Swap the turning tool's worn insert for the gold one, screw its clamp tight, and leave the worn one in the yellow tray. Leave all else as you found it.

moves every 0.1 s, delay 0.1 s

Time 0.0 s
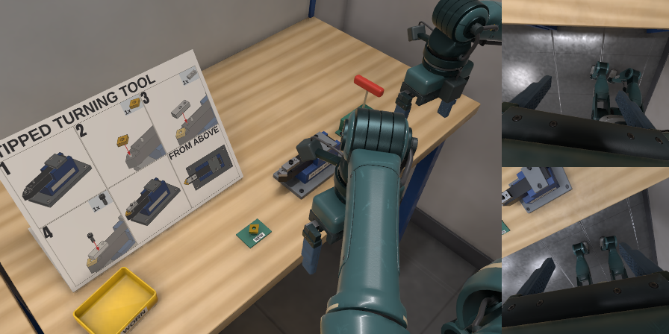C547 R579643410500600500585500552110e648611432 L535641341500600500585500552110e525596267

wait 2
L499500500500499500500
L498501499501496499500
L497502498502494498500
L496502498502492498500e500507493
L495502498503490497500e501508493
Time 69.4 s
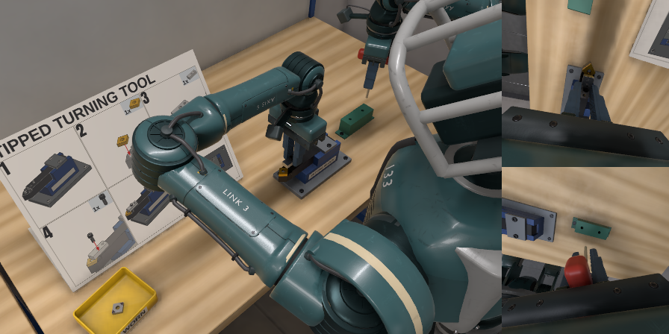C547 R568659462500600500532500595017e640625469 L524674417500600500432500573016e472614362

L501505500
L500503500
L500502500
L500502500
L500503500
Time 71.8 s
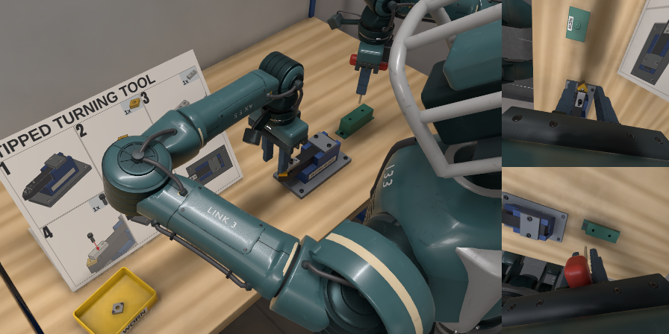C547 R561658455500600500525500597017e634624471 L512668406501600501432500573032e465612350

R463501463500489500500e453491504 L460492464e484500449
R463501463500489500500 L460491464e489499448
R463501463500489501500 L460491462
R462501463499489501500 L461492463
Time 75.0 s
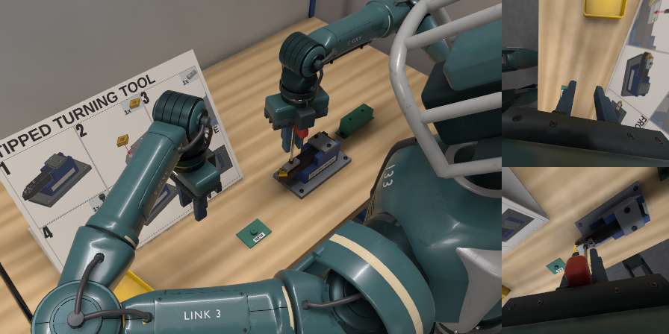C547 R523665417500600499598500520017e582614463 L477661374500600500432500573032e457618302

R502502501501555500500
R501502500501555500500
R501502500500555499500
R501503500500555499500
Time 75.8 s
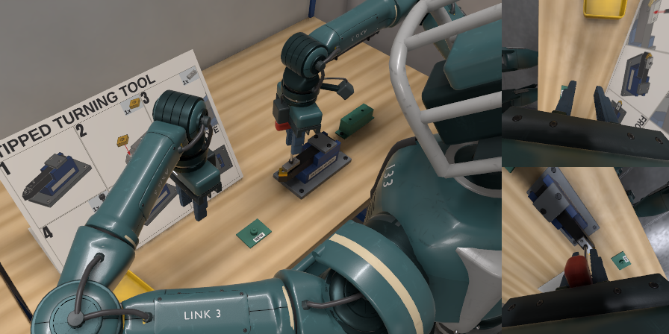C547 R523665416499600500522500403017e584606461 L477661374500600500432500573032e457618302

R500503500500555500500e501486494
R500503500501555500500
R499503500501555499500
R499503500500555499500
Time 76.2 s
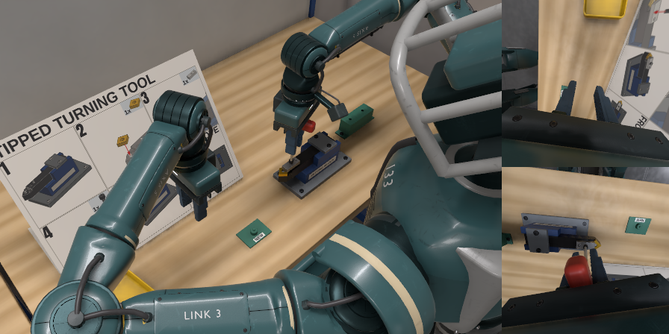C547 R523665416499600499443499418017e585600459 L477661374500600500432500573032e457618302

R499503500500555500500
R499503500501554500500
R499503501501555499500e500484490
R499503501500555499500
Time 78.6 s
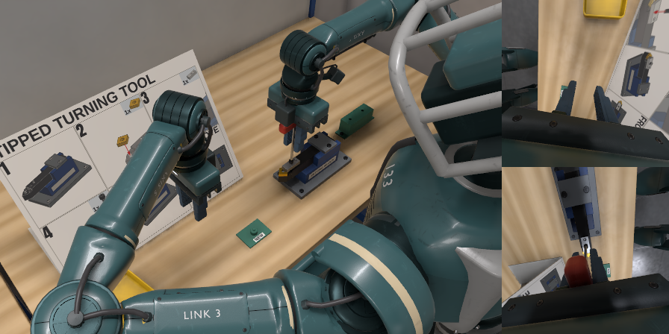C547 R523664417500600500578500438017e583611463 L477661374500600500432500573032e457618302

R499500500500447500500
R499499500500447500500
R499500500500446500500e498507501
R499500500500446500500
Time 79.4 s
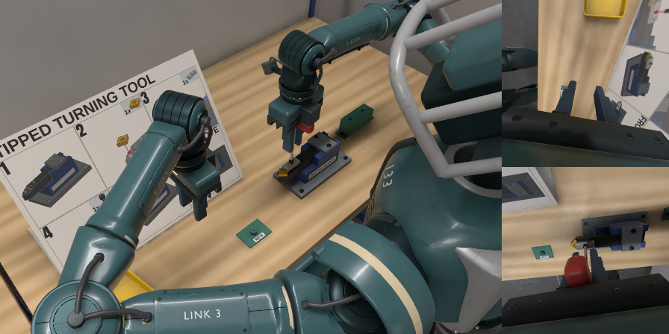C547 R522664416500600500549500587017e580619463 L477661374500600500432500573032e457618302

R500500499500450500500
R500500499500469500500
hold
hold
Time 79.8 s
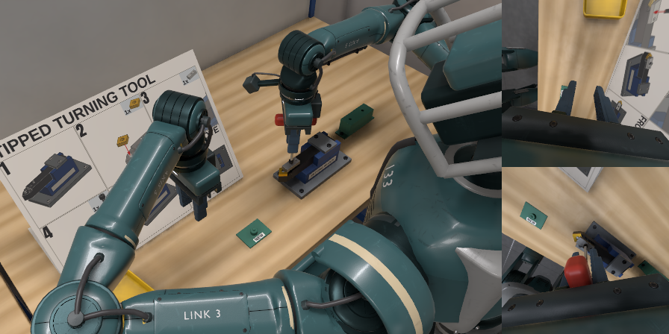C547 R522664416500600500494500600017e580621463 L477661374500600500432500573032e457618302

R500500500500500500500
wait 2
R500501501
R500502501
R500504500
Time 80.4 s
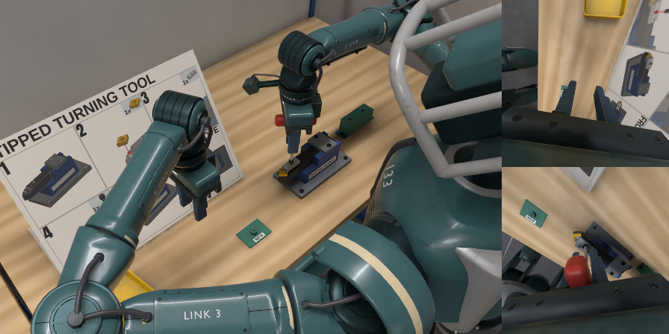C547 R522664416500600500493500600017e580621464 L477661374500600500432500573032e457618302

R500505500500504500500
R500504501500523500500
R500502501500543500500
R500502501500552500500
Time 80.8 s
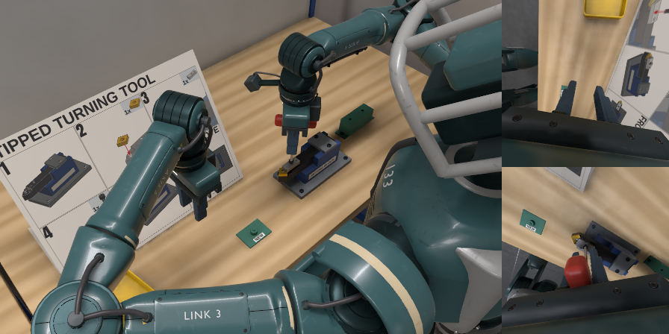C547 R522665416500600500526500597017e580621464 L477661374500600500432500573032e457618302

R500503501500554500500e503492500
R500502501500555500500
R501502501500555500500
R501502501500555500500
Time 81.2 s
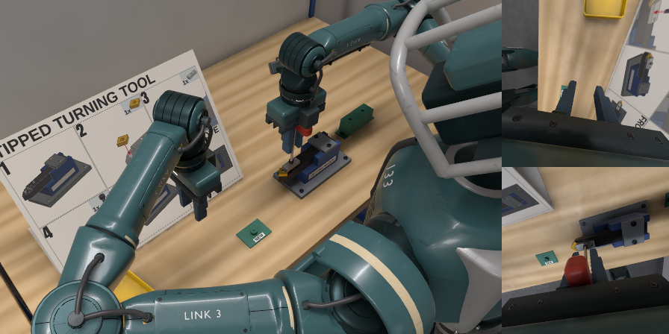C547 R523665417500600499583500556017e581618464 L477661374500600500432500573032e457618302

R501502501500554499500
R501503501501554499500e501490498
R501503501501555499500
R501503500501555500500
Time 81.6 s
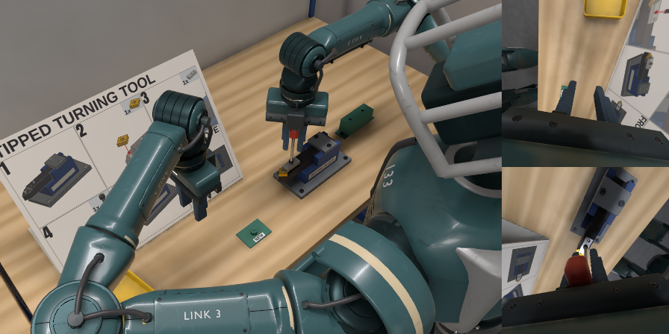C547 R523665417500600499594500467017e582613463 L477661374500600500432500573032e457618302

R501503500500554500500
R501503500500554500500e503489498
R501503500500555499500
R500503500501555499500
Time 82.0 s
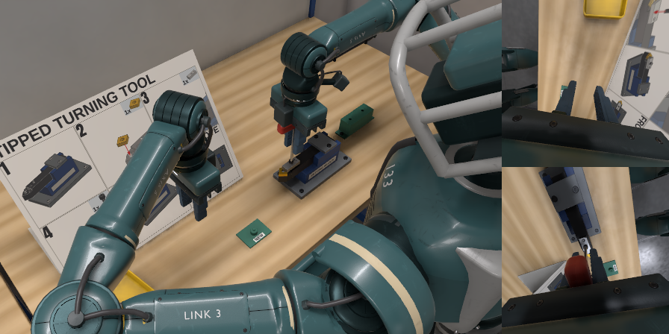C547 R523665416500600499541499409017e583609462 L477661374500600500432500573032e457618302

R500503500501555499500
R500502500501555500500
R500502500500554500500
R500502500500554500500e501486494
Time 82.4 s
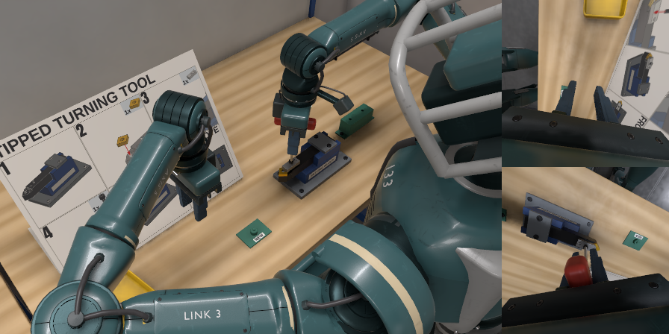C547 R523665416500600499461499408017e584605461 L477661374500600500432500573032e457618302

R500503500500555499500
R500503500501555499500
R500502500501554499500
R500503500501554500500
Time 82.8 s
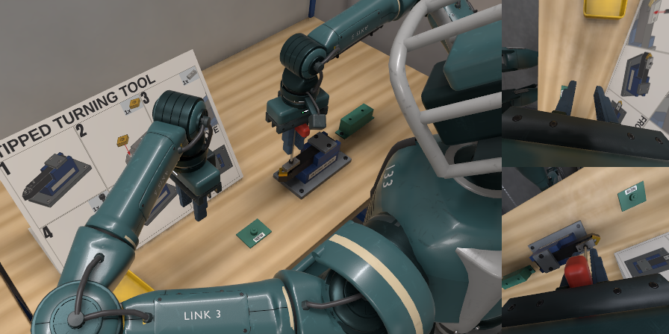C547 R523665416500600500406500466017e584599458 L477661374500600500432500573032e457618302

R499503500500555500500
R499503501500555499500
R499502501500551499500e499485490
R499499501501529500500
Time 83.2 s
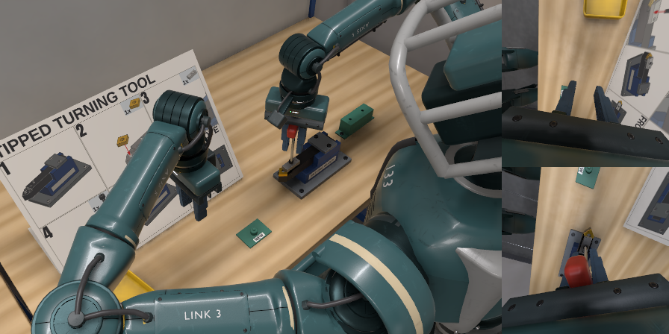C547 R523665416500600499407500536017e584595456 L477661374500600500432500573032e457618302

R500496501501503500500
R500496501500476500500
R501498501500456500500
R501500500500448500500
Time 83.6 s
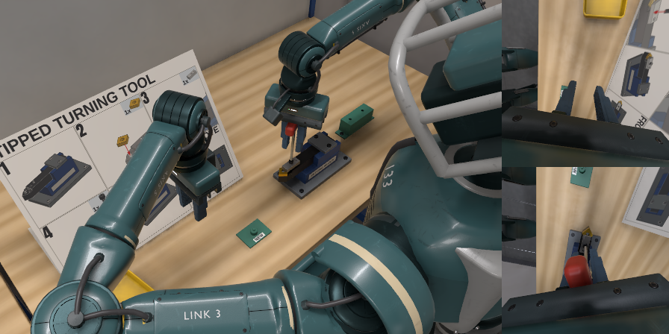C547 R523664416500600500404500526017e585593455 L477661374500600500432500573032e457618302

R501500499500447500500
R500500500500447500500
R501500501500447500500
R501500501500447500500e500510505
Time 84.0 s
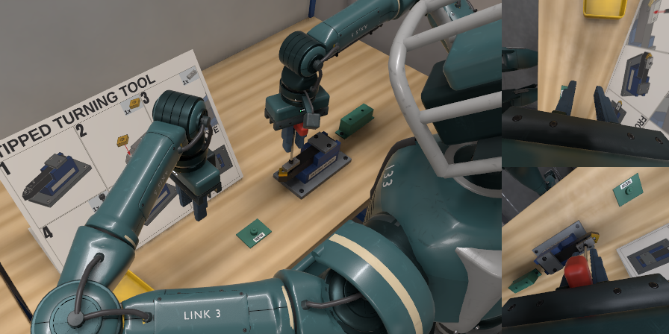C547 R523664416500600500414500449017e584600459 L477661374500600500432500573032e457618302

R501500500500446500500
R500500500500446501500
R500500501500447500500
R500500501500447500500
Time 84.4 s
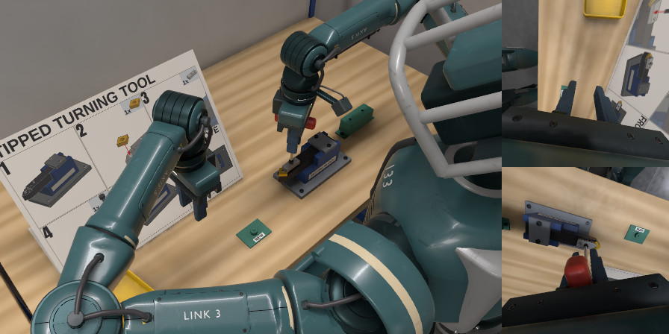C547 R523664416500600500479500402017e584605461 L477661374500600500432500573032e457618302

R500500500500446500500
R500500501500446500500e500508503
R500500501500447500500
R499500500500447500500
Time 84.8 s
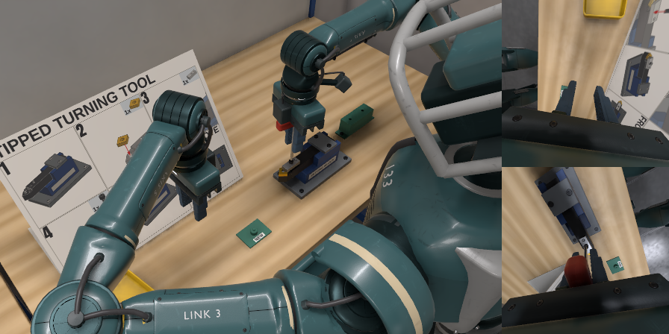C547 R523664417500600500564500423017e583611463 L477661374500600500432500573032e457618302

R499500500500446500500
R499500500500446500500
R499500501500447500500
R499500500500447500500e497506500
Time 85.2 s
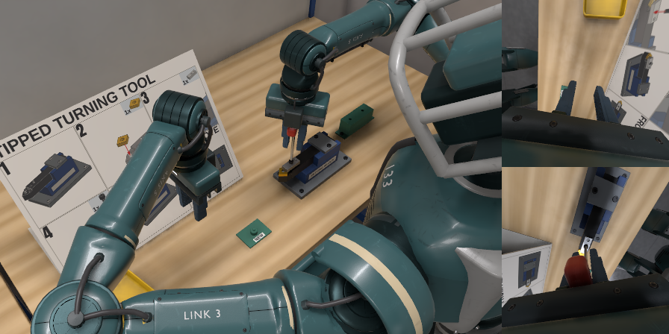C547 R523664417500600500599500484017e582614463 L477661374500600500432500573032e457618302

R499500500500447500500
R499500500500446500500
R500500500500446500500
R500500499500447500500
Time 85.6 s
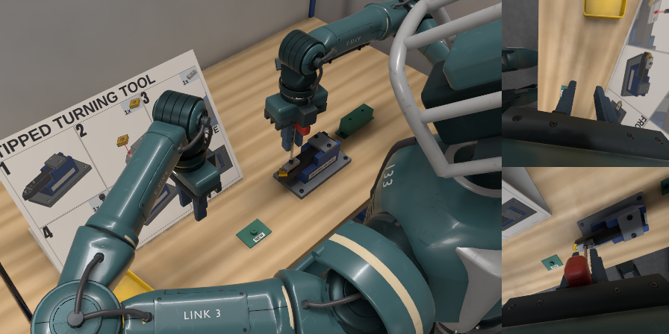C547 R523664417500600500573500569017e581619464 L477661374500600500432500573032e457618302

R499499499500447500500
R499500499500446500500e497504499
R500500499500450500500
R501500499501469500500
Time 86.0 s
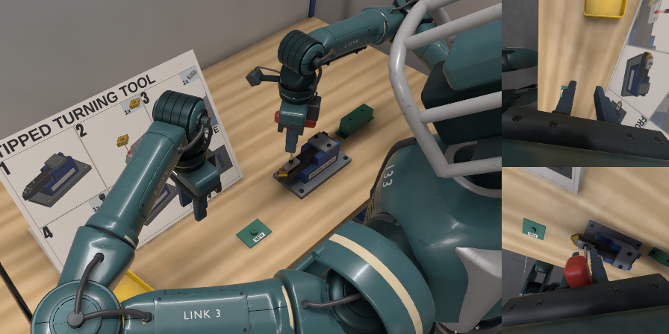C547 R522664416500600500502500600017e580621464 L477661374500600500432500573032e457618302

hold
hold
R500500500500500500500
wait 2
R499501500
R499502500
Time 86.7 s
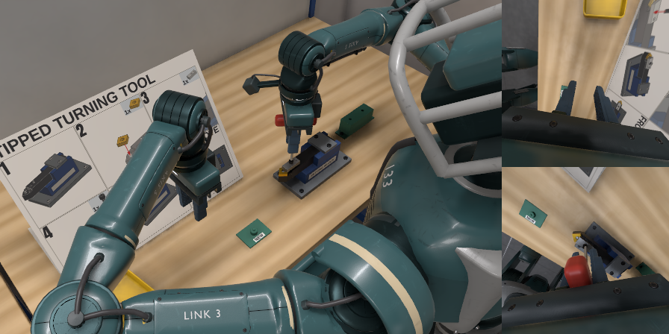C547 R522664416500600500493500600017e579622463 L477661374500600500432500573032e457618302

R499504500
R500505501500503500500
R499505501500522500500
R499503501500543500500
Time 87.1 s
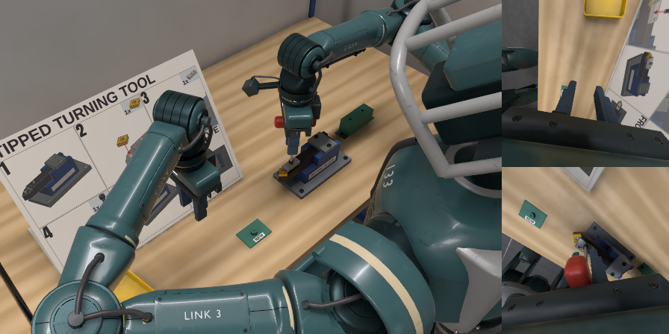C547 R522665416500600500495500600017e579622463 L477661374500600500432500573032e457618302

R500503502500553500500
R500503502500555501500
R500503501500555500500e503492500
R500503501500555500500
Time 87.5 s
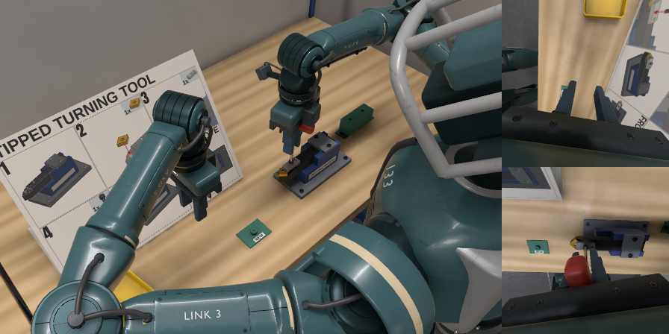C547 R522665417500600500570500572017e580619464 L477661374500600500432500573032e457618302

R500503501500555500500
R500502501500555500500
R500502500501555500500
R500502500501554500500
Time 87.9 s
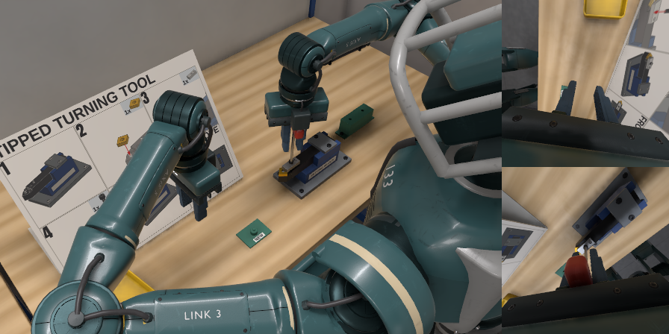C547 R523665417501600499600500508017e581617464 L477661374500600500432500573032e457618302

R500502500500554500500e503490499
R500502500500555501500
R500502500501555501500
R500502500500555500500
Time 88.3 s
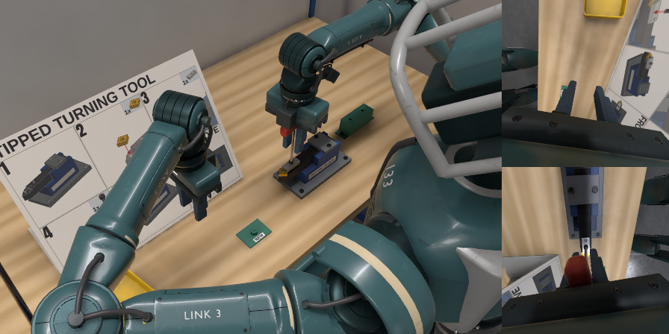C547 R523665417500600499574499432017e582613463 L477661374500600500432500573032e457618302

R499502500500554500500
R499502499500555500500e501487496
R499502499501555500500
R499503499501554500500
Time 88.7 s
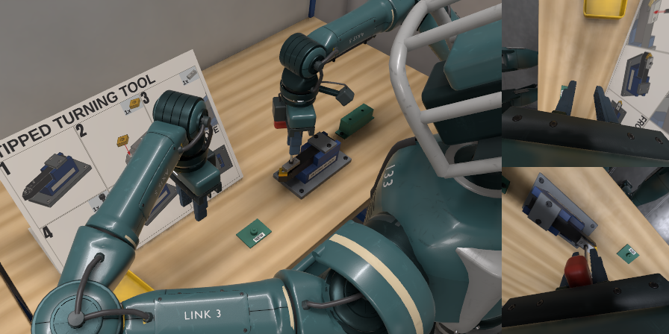C547 R523665416500600499501499400017e583609462 L477661374500600500432500573032e457618302

R499503499500554500500
R499503500500555501500
R499503500500555500500
R499503500500554500500
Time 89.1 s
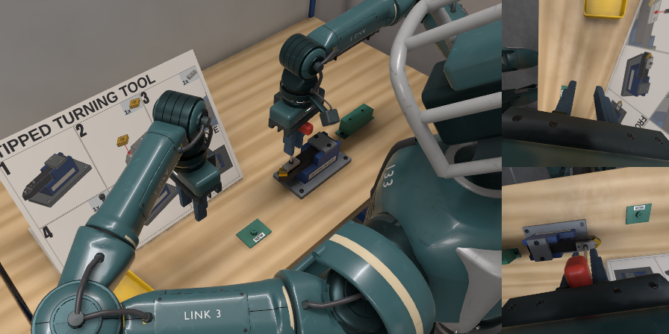C547 R523665416500600499427500432017e583604460 L477661374500600500432500573032e457618302

R499503500501555500500e500485493
R499503500501555500500
R499503500500554500500
R498502500500550500500
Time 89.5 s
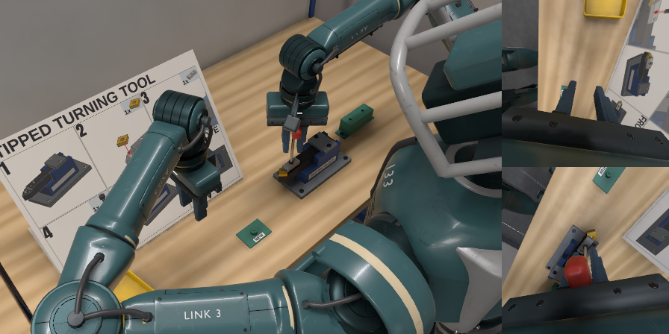C547 R523665416500600500400500507017e584598458 L477661374500600500432500573032e457618302

R499499500500529500500
R500496500500503500500
R500495500500476500500
R500498500500456500500
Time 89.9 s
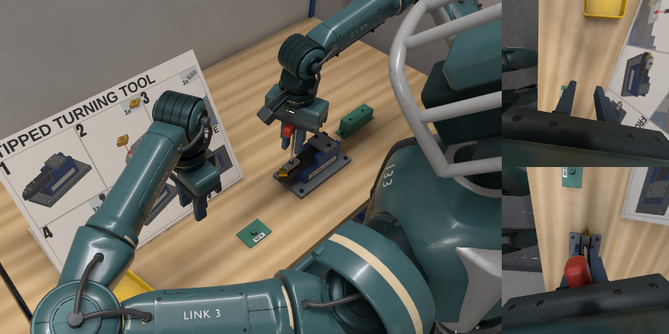C547 R522664416500600500409500542017e584596457 L477661374500600500432500573032e457618302

R500500500500448500500
R501501500500447500500
R501500500500447500500e500510505
R501500500500447500500
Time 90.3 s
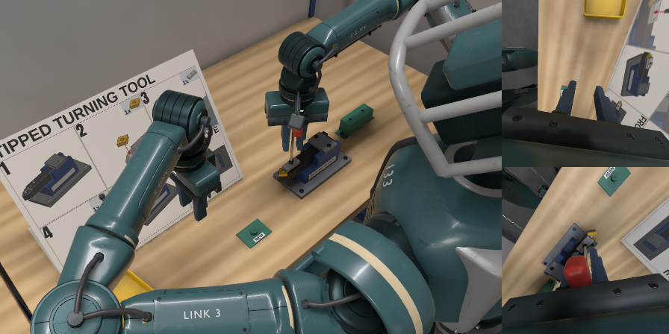C547 R523664416500600500403500476017e583601459 L477661374500600500432500573032e457618302

R501500501500447500500
R501500501500447500500
R500500501500447500500
R500500500500446500500
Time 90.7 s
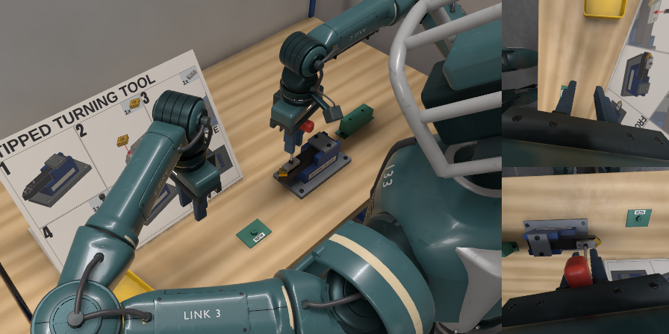C547 R523664416500600500450500413017e583606461 L477661374500600500432500573032e457618302

R500500501499446500500
R500500501500446500500e500508503
R500500501500447500500
R500500501500447500500
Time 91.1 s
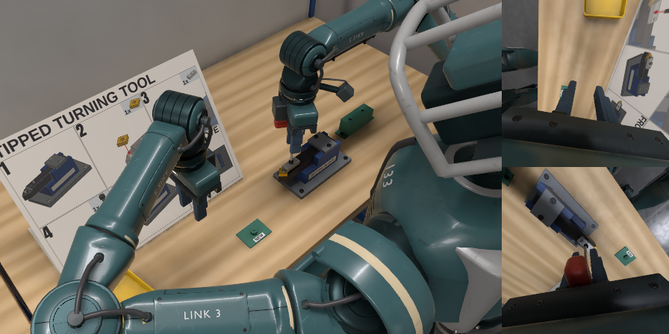C547 R523664417500600500538500408017e582611463 L477661374500600500432500573032e457618302

R499500501500447500500
R499500501500447500500
R499500500500446500500
R499500500500446500500e499506501
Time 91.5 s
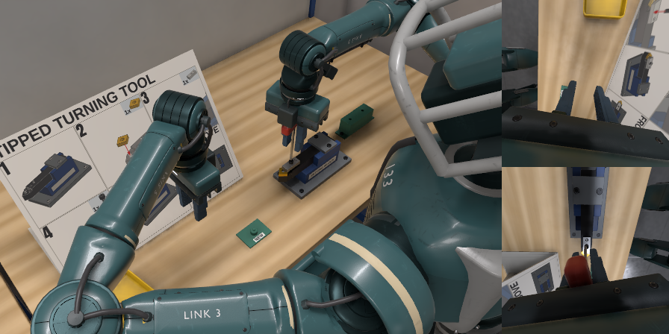C547 R523664417500600500589500455017e582615463 L477661374500600500432500573032e457618302

R499500500500447500500
R499500500500447500500
R499500499500446500500
R499500499500446500500
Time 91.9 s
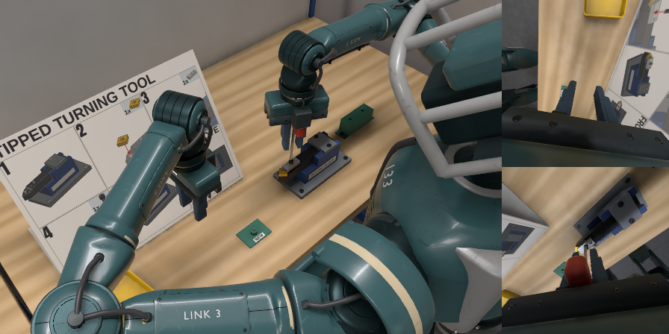C547 R522664417500600500590500543017e580619464 L477661374500600500432500573032e457618302

R500500499500447500500
R500500499500447500500e499503500
R500500499500446500500
R500500499500450500500
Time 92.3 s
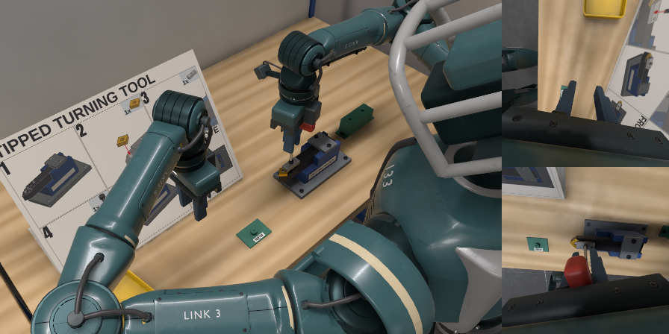C547 R522664417500600500531500595017e580622464 L477661374500600500432500573032e457618302

R500500499500469500500
hold
hold
R500500500500500500500
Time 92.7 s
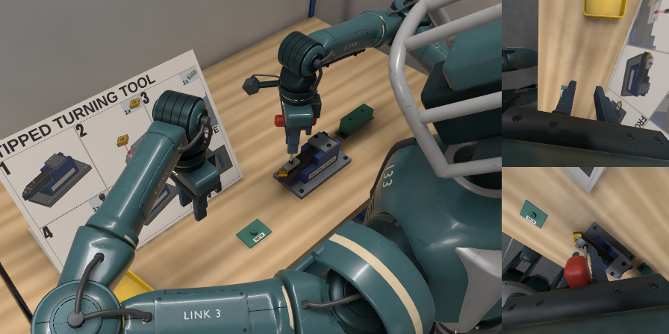C547 R522664416500600500493500600017e579623463 L477661374500600500432500573032e457618302

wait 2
R500501501
R500503501
R500504500
R500505500500503500500
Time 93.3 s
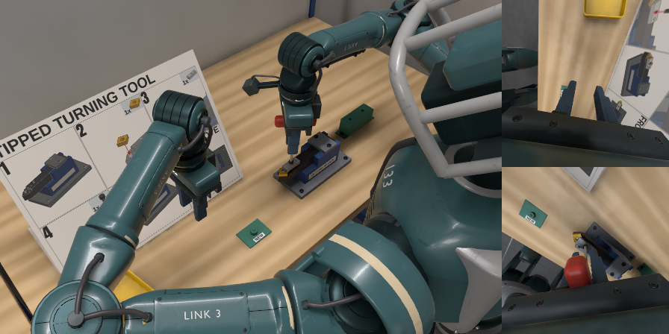C547 R522665416500600500493500600017e579623464 L477661374500600500432500573032e457618302

R500504501500522500500
R500503501500543500500
R500503501500553500500
R500503501500555500500
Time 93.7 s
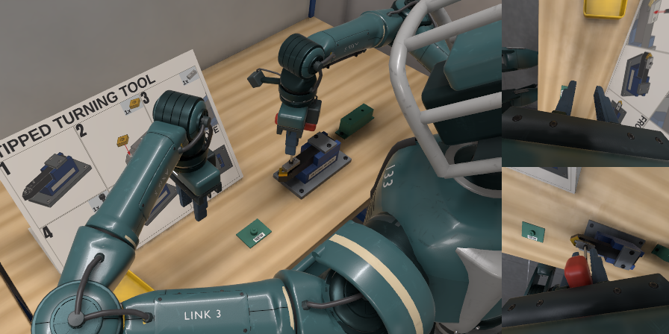C547 R522665416500600500535500594017e580623464 L477661374500600500432500573032e457618302

R500503501500555500500
R500503501500555500500e503491500
R500503500500555500500
R500503500501554500500
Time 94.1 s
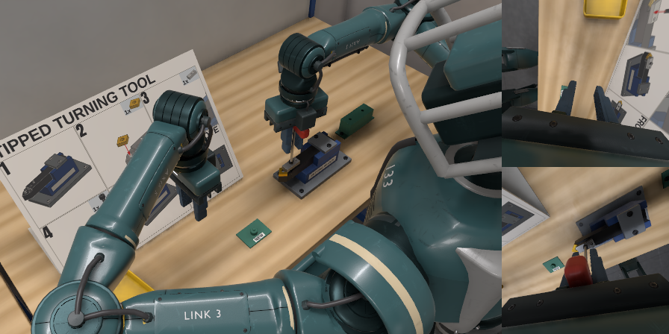C547 R523665417500600499596500528017e581619464 L477661374500600500432500573032e457618302

R500503500500554500500
R500503500500555500500
R500503500500555500500
R500503499500555500500
